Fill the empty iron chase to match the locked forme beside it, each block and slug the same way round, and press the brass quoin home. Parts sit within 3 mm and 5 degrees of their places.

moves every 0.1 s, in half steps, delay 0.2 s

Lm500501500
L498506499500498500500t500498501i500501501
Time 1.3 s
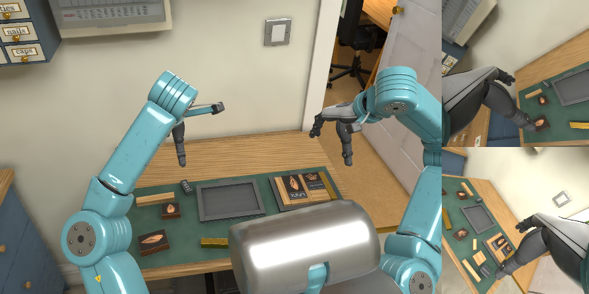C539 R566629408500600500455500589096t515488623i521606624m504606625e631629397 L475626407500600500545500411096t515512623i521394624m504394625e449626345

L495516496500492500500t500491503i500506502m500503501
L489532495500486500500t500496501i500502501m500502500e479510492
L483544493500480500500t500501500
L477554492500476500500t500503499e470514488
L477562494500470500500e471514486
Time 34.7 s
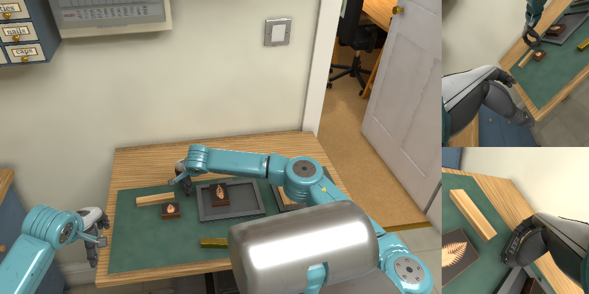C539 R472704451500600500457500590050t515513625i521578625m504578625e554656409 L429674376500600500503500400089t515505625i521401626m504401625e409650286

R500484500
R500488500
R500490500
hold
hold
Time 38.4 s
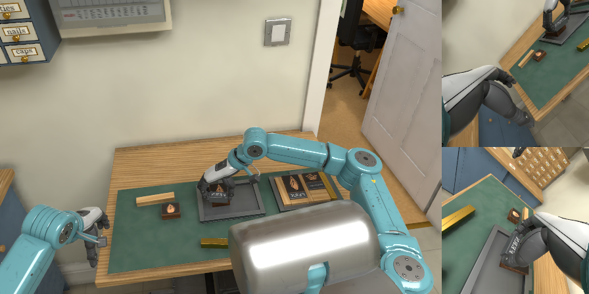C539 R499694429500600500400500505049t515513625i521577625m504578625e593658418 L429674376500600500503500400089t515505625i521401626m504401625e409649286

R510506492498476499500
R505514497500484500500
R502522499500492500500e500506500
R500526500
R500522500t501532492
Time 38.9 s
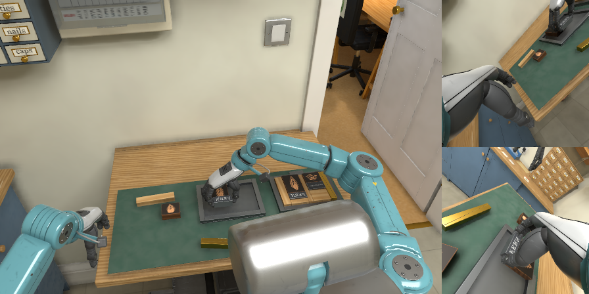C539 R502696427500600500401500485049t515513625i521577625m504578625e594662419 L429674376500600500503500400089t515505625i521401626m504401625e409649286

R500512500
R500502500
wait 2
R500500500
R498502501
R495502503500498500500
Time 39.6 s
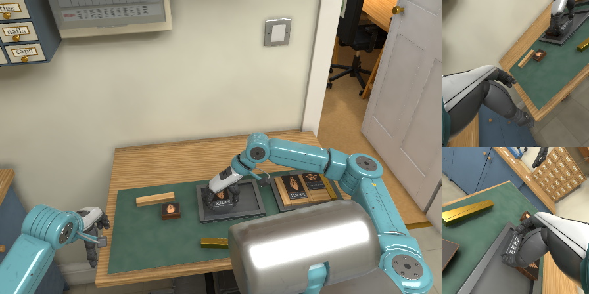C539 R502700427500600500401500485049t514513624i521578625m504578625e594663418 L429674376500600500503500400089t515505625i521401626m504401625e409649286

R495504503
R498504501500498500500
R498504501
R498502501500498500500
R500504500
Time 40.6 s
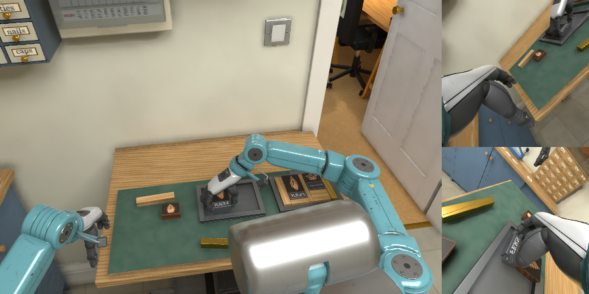C539 R501702428500600499402500483049t514513624i521578625m504578625e593665419 L429674376500600500503500400089t515505625i521401626m504401625e409649286

R500504500
R500504500
hold
hold
R500498500
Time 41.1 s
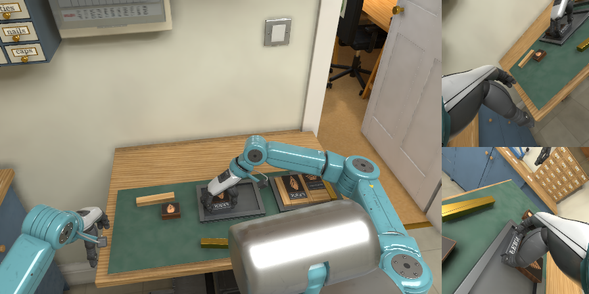C539 R501703428500600500402500483049t514513624i521577625m505578625e593665418 L429674376500600500503500400089t515505625i521401626m504401625e409649286

hold
hold
Rt504532492
R500500500
hold
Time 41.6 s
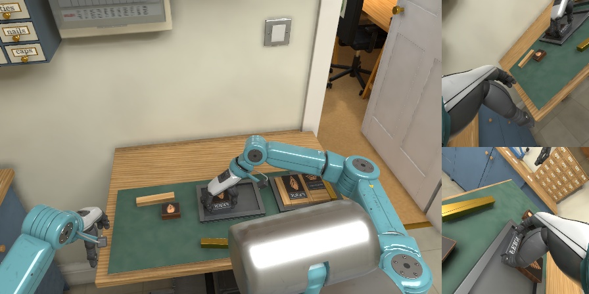C539 R501703428500600500402500483049t514513624i521577625m505578625e593665419 L429674376500600500503500400089t515505625i521401626m504401625e409649286

hold
hold
R501500502
hold
R499500502
R499500504
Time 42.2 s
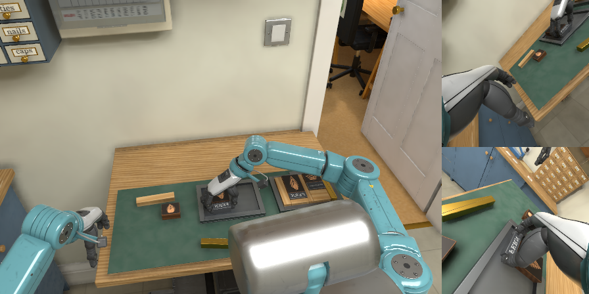C539 R501703428500600500402500482049t516513624i521578626m505578625e593665419 L429674376500600500503500400089t515505625i521401626m504401625e409649286

hold
hold
R499500502
R499498504
hold
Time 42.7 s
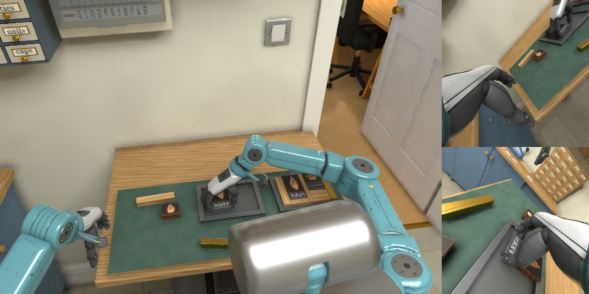C539 R501703429500600500402500482049t516513624i521577626m505578625e593665419 L429674376500600500503500400089t515505625i521401626m504401625e409649286

R499500502
R499500502
hold
hold
Rt500516498i499489499m500494499
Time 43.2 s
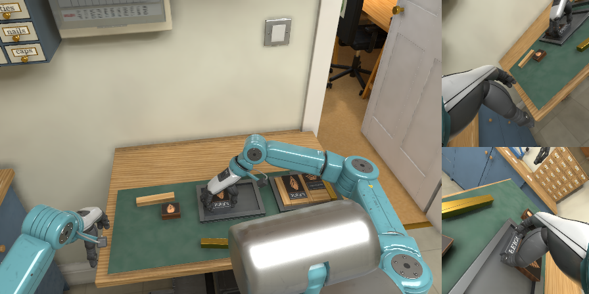C539 R501703429500600500402500483049t517513624i521578626m505578625e592665419 L429674376500600500503500400089t515505625i521401626m504401625e409649286

Rt499500500i500499500m500499500
Rt500499500i500501500m500501500
Rt500499500i500502500m500502500
Rt500499500i500502500m500502500
Rt500498500i500502500m500503500
Rt499493500i500507500m500508500
Ri500508500
Rt499496500
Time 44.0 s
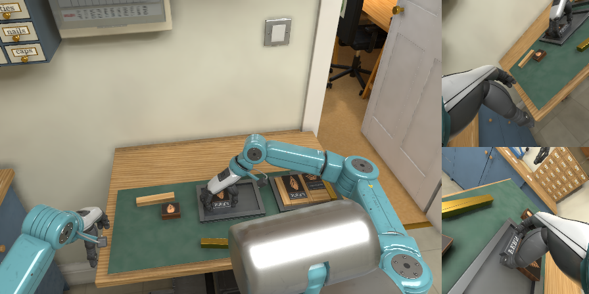C539 R501703429500600500402500483056t517510625i521581626m505581625e592665419 L429674376500600500503500400089t515505625i521401626m504401625e409649286

Rt499500500m499502500
hold
hold
R500494500
R500484500
R500472500
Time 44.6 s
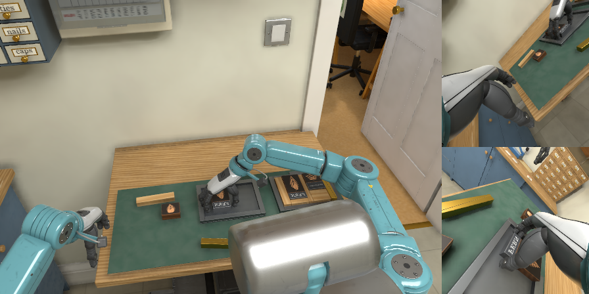C539 R501703429500600500402500483068t515505625i522588626m504588625e592665419 L429674376500600500503500400089t515505625i521401626m504401625e409649286

R498462499
R498460499
R498462499
R500468500
R500476500
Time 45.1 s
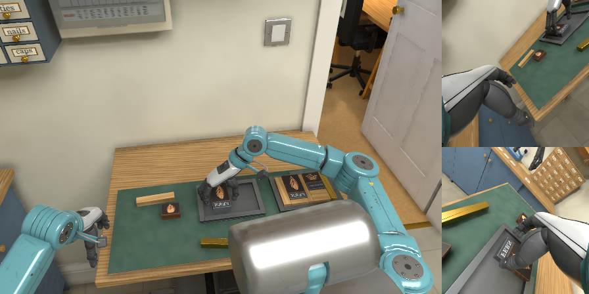C539 R501695429500600500402500483068t515505625i522588626m504588625e591662419 L429674376500600500503500400089t515505625i521401626m504401625e409649286

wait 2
R500500500
hold
B500500499
B501501490
B504503475
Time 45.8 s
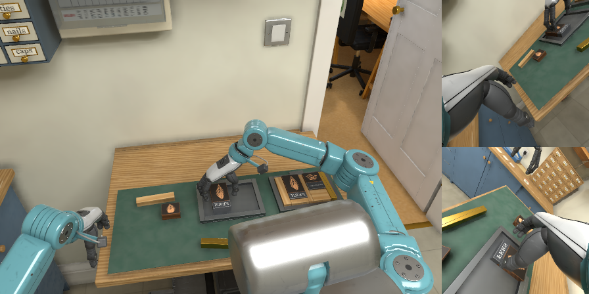C539 R501691429500600500402500483068t515505625i522588626m504588625e591660418 L429674376500600500503500400089t515505625i521401626m504401625e409649286

B506505458
B508506445
B509506437
B509506437
B508506442
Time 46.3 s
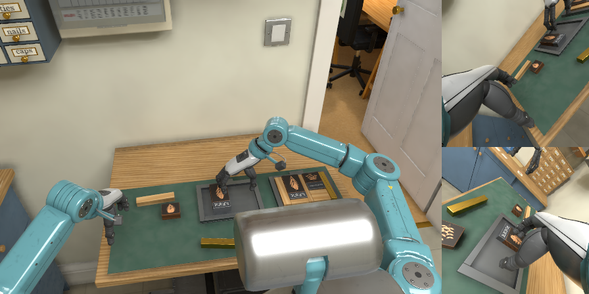C539 R517691436500600500400500497068t515505625i522588626m504588625e602660414 L438674394500600500489500401089t515505625i521401626m504401625e407649304

B507505453
B505504468
B502502486
hold
hold
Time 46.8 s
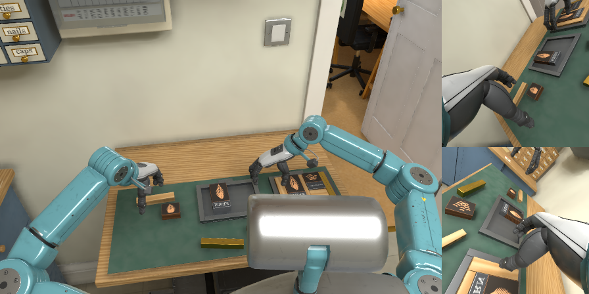C539 R539691442500600500401500514068t515505625i522588626m504588625e621660404 L454674414500600500471500404089t515505625i521401626m504401625e408649334

hold
hold
hold
hold
R504500496500504500500t500504500i500497500m500495500
R509500490500510500500
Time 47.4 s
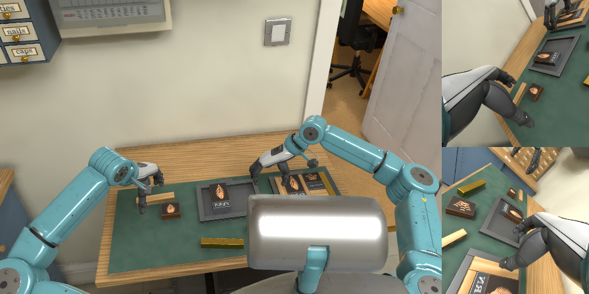C539 R539691442500600500401500514068t515505625i522588626m504588625e621660404 L454674414500600500472500404089t515505625i521401626m504401625e408649334

R515500483500516500500t500504500i500497500
R517500477500522500500t500503500i500496500
R521500473500526500500t500505500m500498500
R523500471500528500500t500501500i500500499m500499500
R525500471500530500500t500503500i500498500m500498500
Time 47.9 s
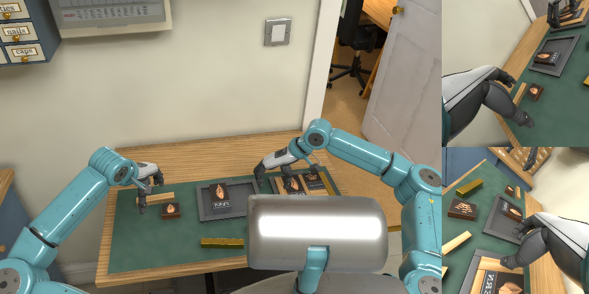C539 R542691439500600500403500525060t515509625i521585626m504583625e627659402 L454674414500600500472500404089t515505625i521401626m504401625e408649334

R525500471500532500500t500499500i499500500m500501500
R525500473500532500500m500501500
R523500473500530500500m500501500
R523500475500530500500
R523500475500532500500i501500500e521486485
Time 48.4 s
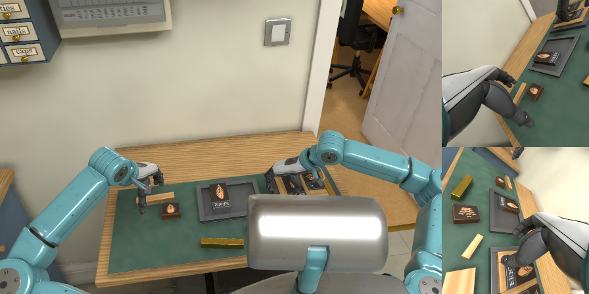C539 R548691431500600500414500551056t515512625i521583626m504583625e637657397 L454674414500600500472500404089t515505625i521401626m504401625e408649334

R523500475498532500500
R521500475498530500500
R519500477500530500500
R519500477500532500500
R521500479500532500500
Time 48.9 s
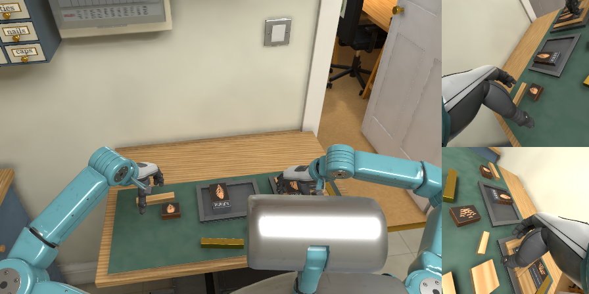C539 R554691424500600500432500573057t515511625i521583626m504583625e642655393 L454674414500600500472500404089t515505625i521401626m504401625e408649334

R521500479500530498500
R519502479500530498500
R517502479500530500500
R517502479500530500500
R519504481500530500500e494486500
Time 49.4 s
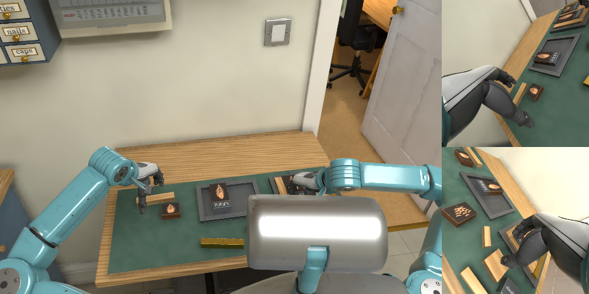C539 R559691419500600501455499590057t515511625i522583626m504583625e644653392 L454674414500600500472500404089t515505625i521401626m504401625e408649334

R515512483498528498500
R511518487498524498500
R508516492500518500500
R508510494500512500500
R504506496500506500500
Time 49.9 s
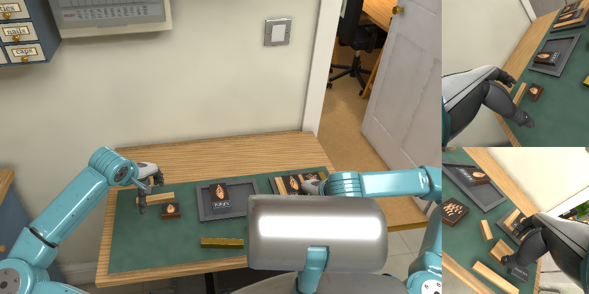C539 R564693414500600500480500598057t515511625i522583626m504583625e642651393 L454674414500600500472500404089t515505625i521401626m504401625e408649334

hold
hold
hold
R500502500
R500506500
R500510500
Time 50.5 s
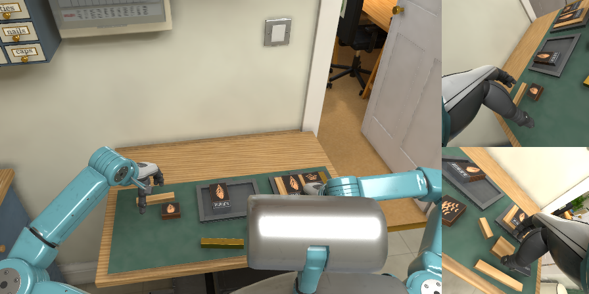C539 R564695413500600501486499599057t515511625i522583626m504583625e642652393 L454674414500600500472500404089t515505625i521401626m504401625e408649334

R500512500
R500512500
R500512500500502500500
R500512500
R500512500
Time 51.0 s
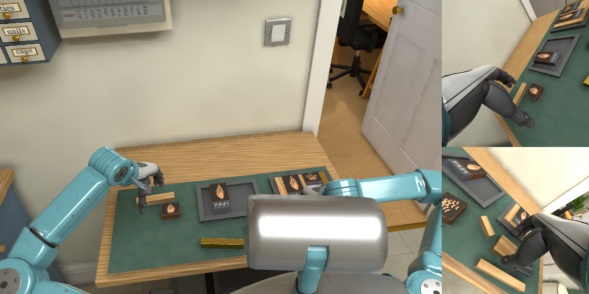C539 R564697413500600500486500599057t515511625i522583626m504583625e642653393 L454674414500600500472500404089t515505625i521401626m504401625e408649334

R500512500
R500512500
R500510500
R500510500
R500512500
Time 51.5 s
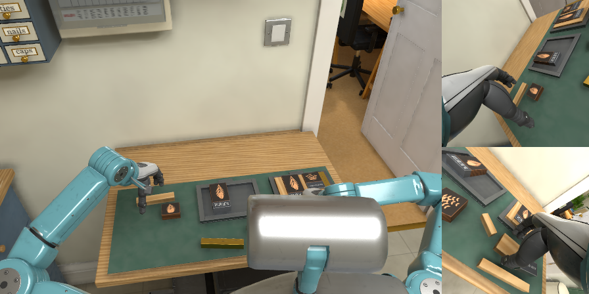C539 R564700413500600501487499599057t515511625i522583626m504583625e642655394 L454674414500600500472500404089t515505625i521401626m504401625e408649334

R500512500500500498500
R500512500
R500510500
R500508500
hold
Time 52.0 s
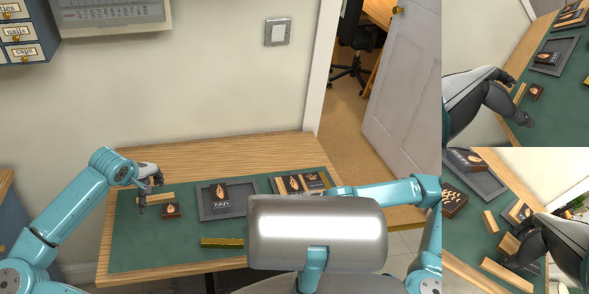C539 R564703413501600500487500599057t515511625i522583626m504583625e641657394 L454674414500600500472500404089t515505625i521401626m504401625e408649334

hold
hold
Rt500505500i500495500m500495500
hold
Ri500495500m500495500
Rt500504500i500495500m500495500
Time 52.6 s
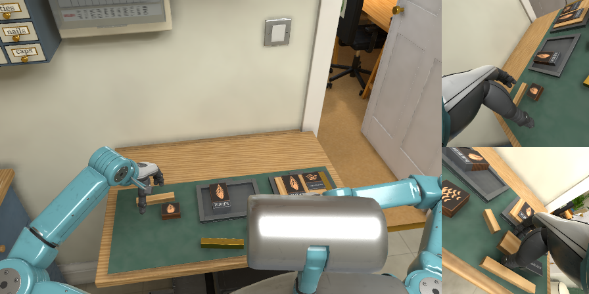C539 R564704413501600500487500599052t515513625i521580626m504580626e641657394 L454674414500600500472500404089t515505625i521401626m504401625e408649334

Rt500504500i500494500m500495500
Rt500504500i500494500m500495500
Rt500499500i500499500m500494500
Rt500511498i499493499m500497499
Rt501523495i499487497m500494498
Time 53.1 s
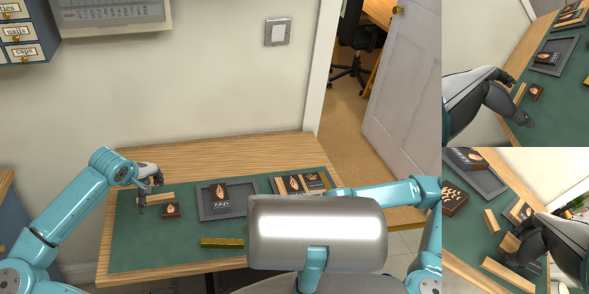C539 R564704414501600500487500599042t515517625i522573626m504574626e641657394 L454674414500600500472500404089t515505625i521401626m504401625e408649334

Rt502532491i499481495m500492497
Rm501491497
Rt503531491i499479494m501488496
hold
hold
R500490500
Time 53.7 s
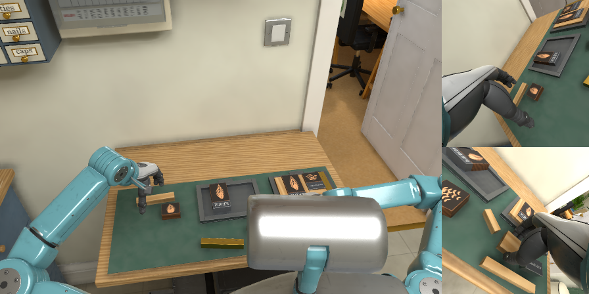C539 R564704413501600500487500599038t515519624i521573626m504573625e641657394 L454674414500600500472500404089t515505625i521401626m504401625e408649334

R500480500
R500470500
R500466500e500476496
R492470504498502500500
R481478511
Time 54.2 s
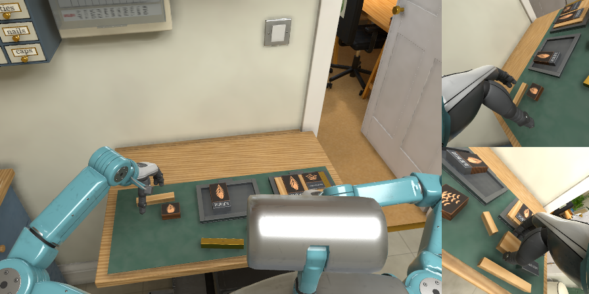C539 R565701413501600501487500599038t515519624i521572626m504573625e641655394 L454674414500600500472500404089t515505625i521401626m504401625e408649334

R465486518
R453488524
R443488529500500502500
R440490531
R438494533
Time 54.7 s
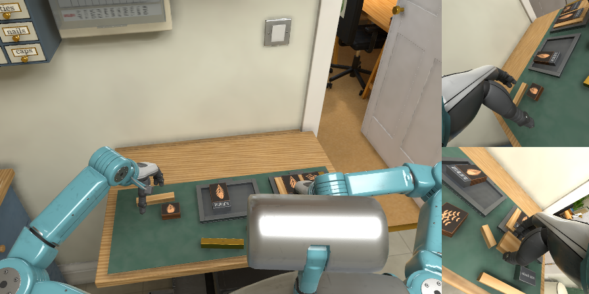C539 R558695417501600499487501599038t515519624i521572625m504573625e634651398 L454674414500600500472500404089t515505625i521401626m504401625e408649334

R438498533e441492521
R442500531
R441502529
R440504531
R438504533
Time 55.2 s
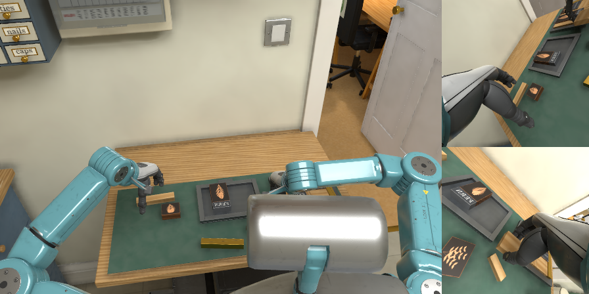C539 R542694426500600499487501599038t515519624i521572625m504573625e618650404 L454674414500600500472500404089t515505625i521401626m504401625e408649334

R438504531
R441506527
R453508522
R467512518
R483518511e484504501
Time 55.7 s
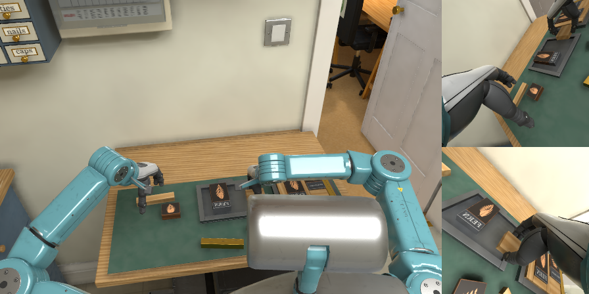C539 R525695434500600499488501599038t515519624i520572625m504573625e602651406 L454674414500600500472500404089t515505625i521401626m504401625e408649334

R492524504
R498524500
R500522498
R502514500
hold
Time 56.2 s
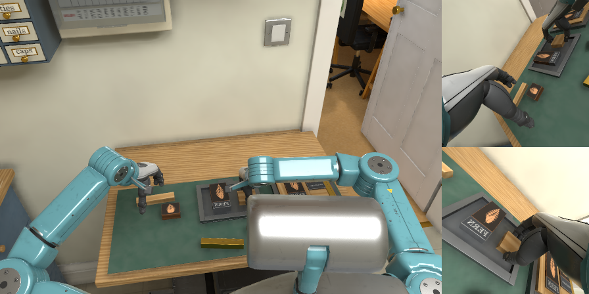C539 R521700436500600499487501599038t515519624i520572625m504573625e597653407 L454674414500600500472500404089t515505625i521401626m504401625e408649334

R500500500
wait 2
R500502500
R500504500
R500504500
R500504502
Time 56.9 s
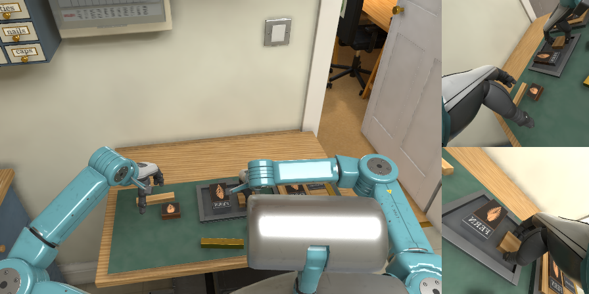C539 R521702436500600500487500599038t515519624i520572625m504573625e598654407 L454674414500600500472500404089t515505625i521401626m504401625e408649334

R500504502
R500504500500498500500
R500504500
R500504500
R500504502
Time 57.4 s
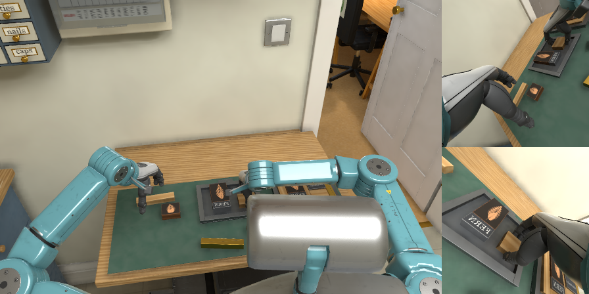C539 R521703436500600500487500599038t515519624i520572625m504573625e598655407 L454674414500600500472500404089t515505625i521401626m504401625e408649334

R500506502
R500500500
hold
hold
hold
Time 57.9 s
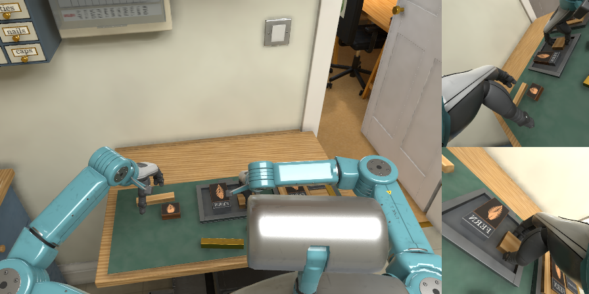C539 R521704436500600500487500599038t515519624i520572625m504573625e598655407 L454674414500600500472500404089t515505625i521401626m504401625e408649334

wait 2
Rt503528492i500481495m499490497
Rt501513498i500491498m500496499
Rt500499500i499500500m501500500
Ri500501500m501501500
Rt500499500i500502500m500502500
Rt500499500i500502500m500502500
Rt500497500i500504500m500504500
Rt500495500i500506500m500506500
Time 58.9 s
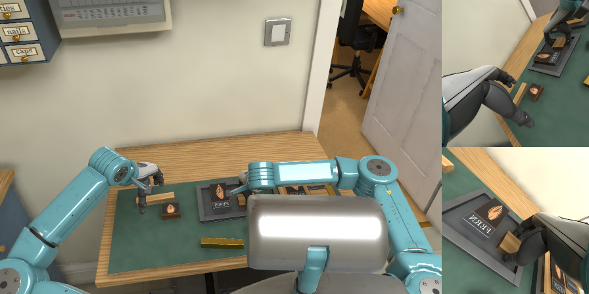C539 R521704436500600500487500599043t515516625i521574625m504575625e598655407 L454674414500600500472500404089t515505625i521401626m504401625e408649334

Rt500497500m500504500
Rt500499500
hold
hold
R500490500i501500500
R500478500
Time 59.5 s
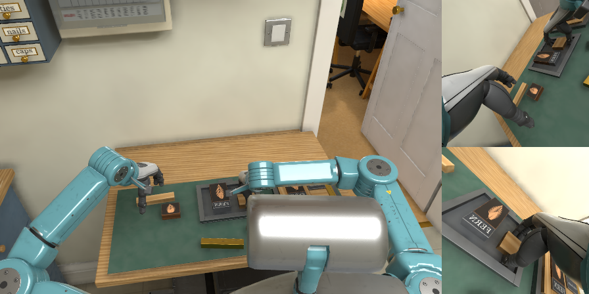C539 R521704436500600500487500599053t515513625i521581625m504580625e598655407 L454674414500600500472500404089t515505625i521401626m504401625e408649334

R500470498500498500500
R502468498500494500500
R506474496500484500500
R510480493500474500500
R513484489500470500500
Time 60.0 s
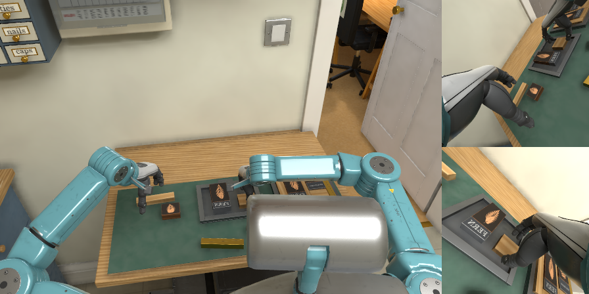C539 R521697436500600500483500599052t515513625i521580626m504580625e598653407 L454674414500600500472500404089t515505625i521401626m504401625e408649334

R519486483500470500500
R525490479500468500500
R529492476500468500500
R531494474500468500500e554498489
R531496474500468500500
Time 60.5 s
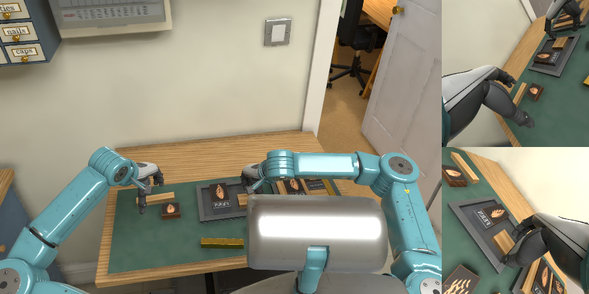C539 R526694432500600500457500590052t515513625i521580626m504580625e609653406 L454674414500600500472500404089t515505625i521401626m504401625e408649334

R531498474500470500500
R529500475500470500500
R527500477500468500500
R527502477500468500500
R527504477498470498500
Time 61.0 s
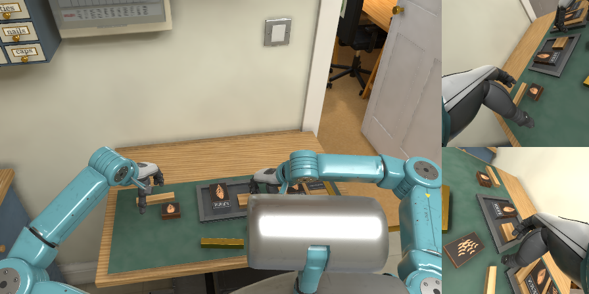C539 R533693425500600501433499574052t515513625i521580626m504580625e622654403 L454674414500600500472500404089t515505625i521401626m504401625e408649334

R529504476498470498500
R529504476500468500500
R529506475500468500500
R527508477498472500500
R523508481498476500500
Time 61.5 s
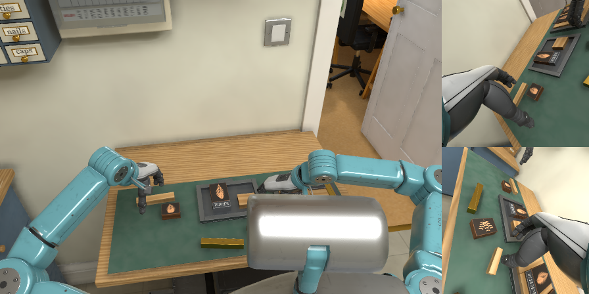C539 R541694418500600501414499551052t515513625i521580626m504580625e633657399 L454674414500600500472500404089t515505625i521401626m504401625e408649334

R517506485500482500500
R513504489500488500500
R508504496
hold
hold
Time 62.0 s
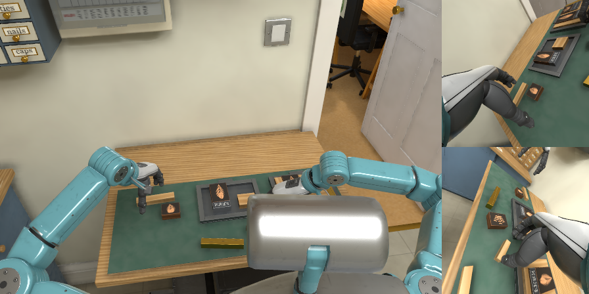C539 R546695414500600501407499536052t515513625i521580626m504580625e639660395 L454674414500600500472500404089t515505625i521401626m504401625e408649334

hold
R500500500500498500500t500495500i500506500m500506500
R500504500t500494500i500507500m500507500
R500508500m500506500
R500512498t500497500
R500512498498500498500
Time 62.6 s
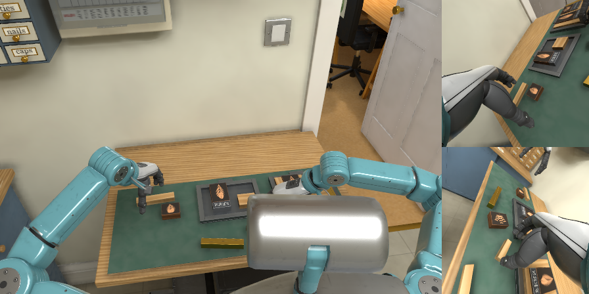C539 R546696414500600501406500535062t515508625i522586626m504586625e640660395 L454674414500600500472500404089t515505625i521401626m504401625e408649334

R500512500
R500512500
R500512500
R500512498e504498498
R500512498
